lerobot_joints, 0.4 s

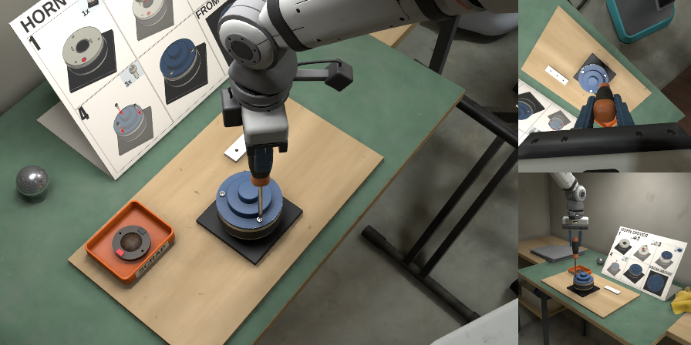R joints -33 21 112 0 48 -38, 458 258 253, 0 0 -100, -94 33 0, 29. Torso joints 587. Camera 0 494 1014, 48 -24 -84, -45 -89 1
{"j1.pos": -32.9, "j2.pos": 20.6, "j3.pos": 111.8, "j4.pos": 0.1, "j5.pos": 47.7, "j6.pos": -38.0, "grip.pos": 26, "t1.pos": 586.9}

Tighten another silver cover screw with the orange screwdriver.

{"j1.pos": -33.1, "j2.pos": 20.6, "j3.pos": 112.0, "j4.pos": -0.1, "j5.pos": 47.6, "j6.pos": -93.7, "grip.pos": 0, "t1.pos": 586.9}
